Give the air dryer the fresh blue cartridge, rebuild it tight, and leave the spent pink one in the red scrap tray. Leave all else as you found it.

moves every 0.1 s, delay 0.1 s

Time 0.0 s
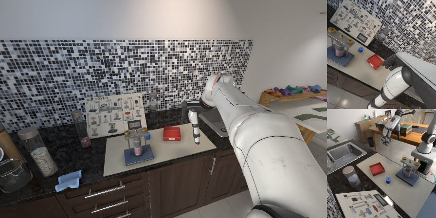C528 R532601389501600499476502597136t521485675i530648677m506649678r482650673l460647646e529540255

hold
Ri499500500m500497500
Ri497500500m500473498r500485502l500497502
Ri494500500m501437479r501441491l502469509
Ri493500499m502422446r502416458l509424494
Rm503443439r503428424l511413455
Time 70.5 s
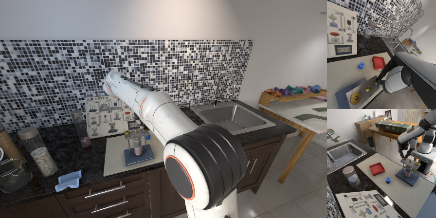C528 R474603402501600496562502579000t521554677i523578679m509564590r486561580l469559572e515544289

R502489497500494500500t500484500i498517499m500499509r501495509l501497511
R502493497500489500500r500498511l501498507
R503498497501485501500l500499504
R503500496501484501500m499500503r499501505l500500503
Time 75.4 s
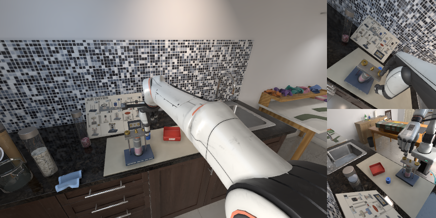C528 R476603392501600500466501594019t521538677i522595678m509562605r486557594l470555584e531539265

R507501500
R507501502i499498500
R506501504i499499500
R504501505
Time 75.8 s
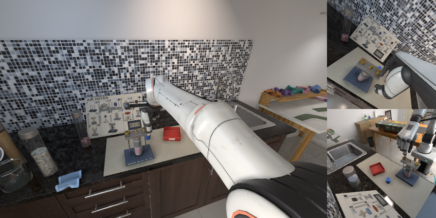C528 R478603392501600499466501594018t521538677i522592677m509562605r486557594l470555584e531539265

R503501505i499502501
R501501505i499503501
R500501505i499504501
R498501505i499505501
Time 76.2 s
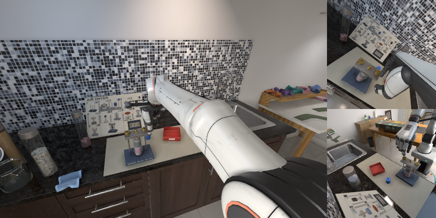C528 R479603395501600499466501594017t521538677i522591677m509562605r486557594l470555584e530539267

R497501505i499506501
R496501503i499507501
R495502501i499507501
R495502500
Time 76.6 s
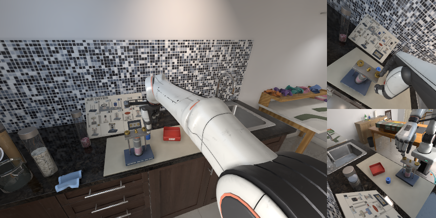C528 R477603396501600499466501594018t521538677i521593678m509562605r486557594l470555584e529540269

R495501499i499506501
hold
hold
hold
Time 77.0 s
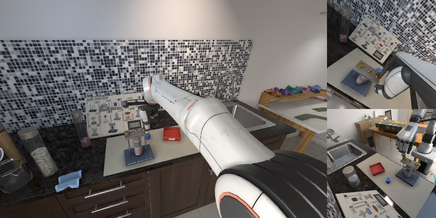C528 R476603396501600500466501594019t521538677i521595678m509562605r486557594l470555584e529540269

R500502500
R500503500i500504501
R500504500
hold
R499505500
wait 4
R498505499
R496505498
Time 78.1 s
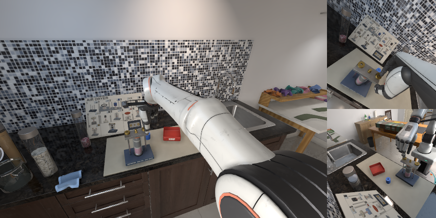C527 R474604399501600500466500594019t521538677i521595678m509562605r486557594l470555584e528541272

R495506497
R494505496
R495506495
R496506495
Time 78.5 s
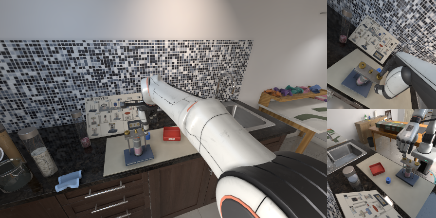C527 R473604398501600501466500594020t521538677i521597678m509562605r486557594l470555584e528541271

R498506494i501503501
R499506494
R500506494i501500500
R500506494
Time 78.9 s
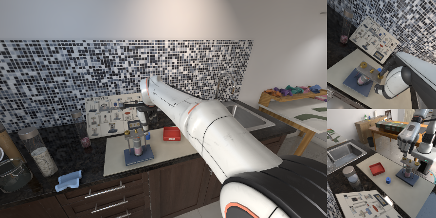C527 R473604396501600501466499594022t521538677i521601679m509562605r486557594l470555584e529541269

R502506494i501496499
R503506494i501494499
R505506495i501492499
R506506496i501491499
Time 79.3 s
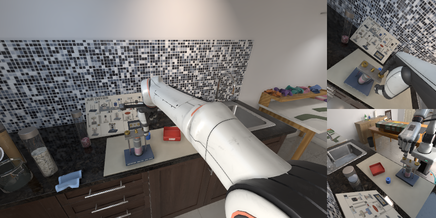C528 R475603392500600501466499594023t521538677i521602679m509562605r486557594l470555584e531539265

R500499500500500500500i501490499
Ri501489499
Ri500495499
Ri499501500
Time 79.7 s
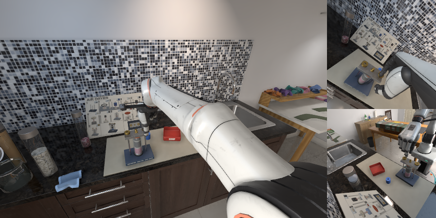C528 R475603392500600502466499594018t521538677i523592678m509562605r486557594l470555584e531539265

R500499500i499504500
R500501500
R501503500499500500500
R501505500498500500500
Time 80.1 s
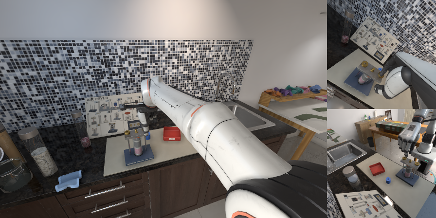C528 R475603392500600501466499594019t521538677i522594678m509562605r486557594l470555584e531539265

R501506500498500499500
R501506499498500499500i499502501
R501506499i499503501
Ri499503501
hold
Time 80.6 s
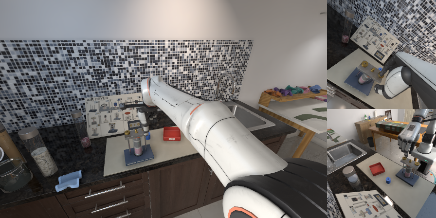C527 R473604395500600500466500594018t521538677i522593678m509562605r486557594l470555584e529541269

hold
R502506499i499504501
R505506498i498504501
R508505497i498504501
R511506498i498504501
R511506501
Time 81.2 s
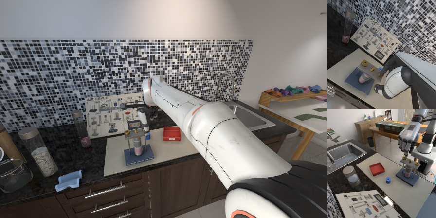C527 R475604394500600500465500594019t521538677i521595678m509562605r486557594l470555584e530541267

R510505503
R508506504
R506506505
R505505506
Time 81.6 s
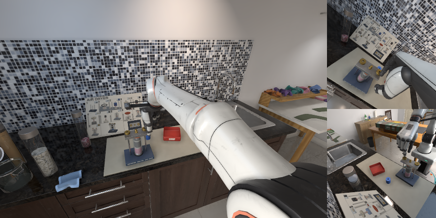C527 R477604396500600500465500594019t521538677i521594678m509562605r486557594l470555584e530541268

R504505507
R503505507i498505501
R501506507i498506501
R499505506
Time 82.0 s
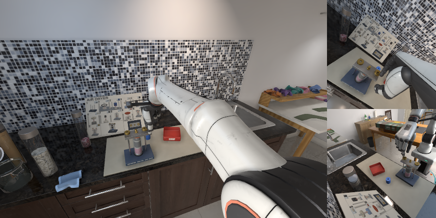C527 R478604398500600500465500594018t521538677i521593678m509562605r486557594l470555584e529541270

R498505505i499508501
R496505504
R494505502i499509502
R494505500
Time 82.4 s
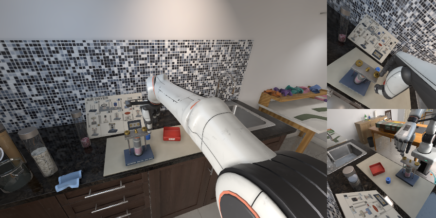C527 R476604400501600500466500594018t521538677i521593677m509562605r486557594l470555584e528541273

R494505498i499508502
R494506497
R495506495
R496506494
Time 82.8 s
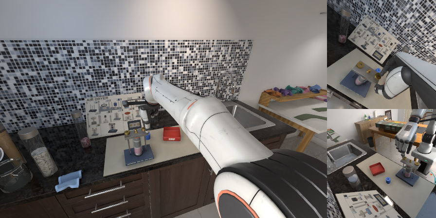C527 R474603399501600500466500594020t521538677i521597679m509562605r486557594l470555584e528541272

R498505493i500504500
R499505492i500502500
R501505492i501499499
R503505493i501495499
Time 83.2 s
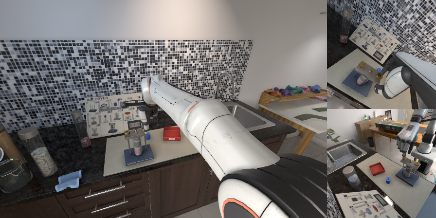C528 R475602394501600501466500594024t521538677i520604679m509562605r486557594l470555584e530540267

R505505494i502492499
R506505494i502489499
R507506496i501488499
R508506498i501487498
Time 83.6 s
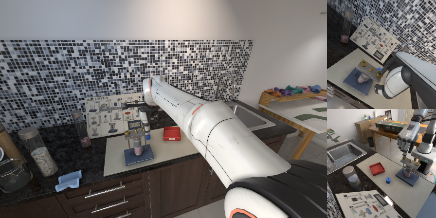C528 R476602393500600501466499594024t521538677i521604679m509562605r486557594l470555584e531539265

R509505500
R509505502i500490498
R509506503
R508506504i499491499
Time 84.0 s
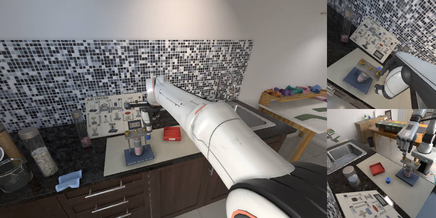C527 R478598393500600501465500594020t521538677i522596678m509562605r486557594l470555584e531534265

R505505505
R503505506
R501505506i499501500
R500505505i499504501
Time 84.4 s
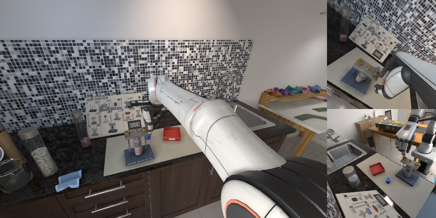C528 R479603396500600500466500594015t521538677i522587676m509562605r486557594l470555584e530540268

R498505504i498507502
R496504503i498510503
R494505502i498514503
R493505501i498515503
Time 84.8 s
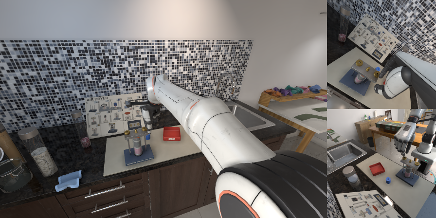C527 R477604400501600499466501594014t521538677i522585676m509562605r486557594l470555584e528541273

R493505499i497517503
R493505497i497519504
R494505496i497518503
R496505495i498518503
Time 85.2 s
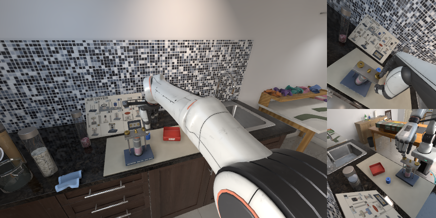C527 R474604399501600500466501594016t521538677i522589677m509562605r486557594l470555584e528541272

R497505494i498518502
R498505494i498517502
R499505494
R500505495
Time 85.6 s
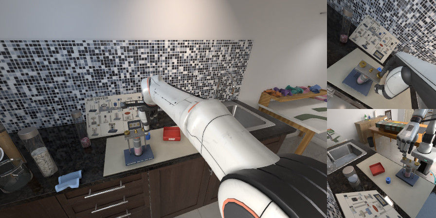C527 R474604397501600500466500594020t521538677i521598678m509562605r486557594l470555584e529541270

hold
Ri500507501
Ri500506501
Ri500505501
R498505500498500500500t500498500i501506501
R498503500498501500500i501505501
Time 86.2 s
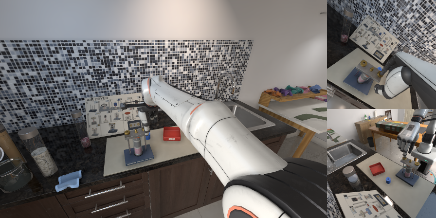C527 R474604396501600500466500594022t521538677i520601679m509562605r486557594l470555584e529541269

R498500501497502500500i501505501
R497497502497505500500i501504501
R497495504498508500500i501503501
R497496505499512500500
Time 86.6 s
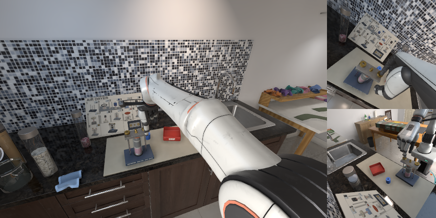C527 R474603396501600498471503596024t521536677i521600679m509562605r486557594l470555584e528541271

R499498505500516500500i500496499
R500499504501516500500i499494498
R500499504500516500500
R499500504500517500500
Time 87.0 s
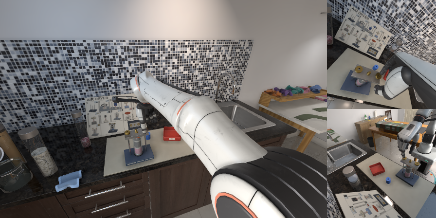C528 R475601396500600497496503600023t521536677i521599678m509562605r486557594l470555584e528540272

R499500504500517499500
R499499504500516499500i500499500
R499499504500516499500
R499500504500516499500
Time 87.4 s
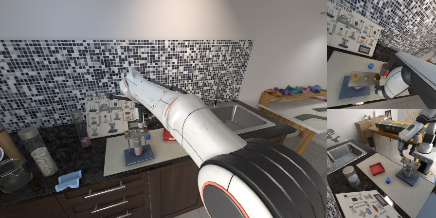C528 R474601398499600497522503597023t521536677i521598678m509562605r486557594l470555584e524540277

R500500504500516499500
R500500504500517500500
R499499504500516500500
R499500503499514499500
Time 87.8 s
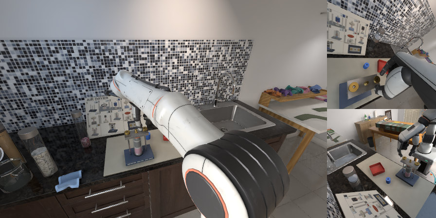C528 R474601400498600498546503589022t521536677i521598678m509562605r486557594l470555584e520542283

R500501502499513499500
R500504502499509500500
R500506501500505500500
R501505500
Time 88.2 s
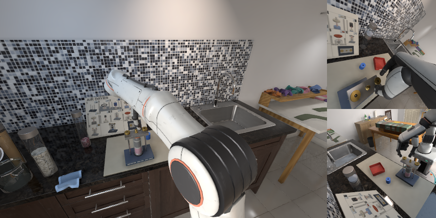C528 R473602401498600497561503580022t521536677i521598678m509562605r486557594l470555584e516543287

R501502499
hold
hold
R502500499
R503502499
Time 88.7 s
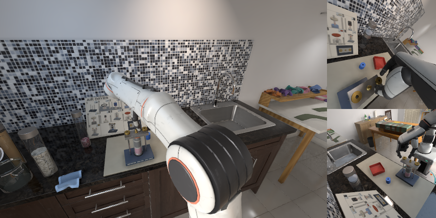C528 R473604402498600497561503579022t521536677i521598678m509562605r486557594l470555584e516543287

R503504498500501499500
R503505498
R502504499
hold
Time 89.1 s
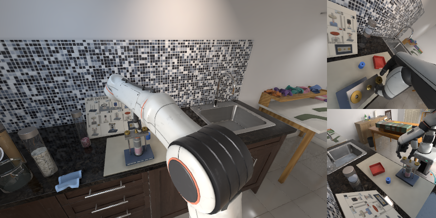C528 R474606401499600497562502579022t521536677i521598678m509562605r486557594l470555584e516543287

hold
Rt500501500
Rt500505500i500496500
hold
Rt500504500i500495500
Rt500504500i500495500
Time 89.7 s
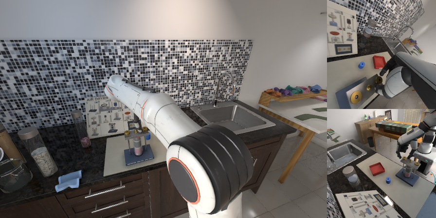C528 R474606401499600497562502579018t521540677i522595678m509562605r486557594l470555584e516543287

Rt500504500i500495500
Rt500501500i500495500
Rt500499500i500495500
Rt500505499i500496499r500500499
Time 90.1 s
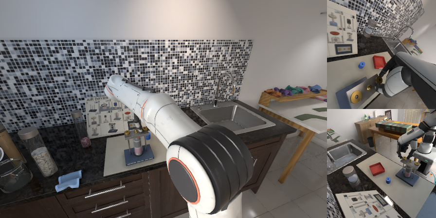C528 R474606401499600497562502579013t521541677i522590679m509562605r486557594l470555584e516543287

Rt501512497i501490497m500500496r500500496l500501497
Rt501519495i502485495l501500496
Rt502519495i503484495m500500495r500500496l501501496
R501499499i503484495m500500495r500500496l501501496
Rr500500496
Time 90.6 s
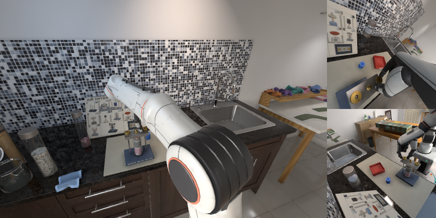C528 R474606401499600497562502578011t521544676i522589678m509562601r486557590l470556580e516543287

Rm500500496r500501496l500501497
Rm500500496r500501496l500501497
R501499499500498500500
R501499499500494500500m500500496r500501496l500501497
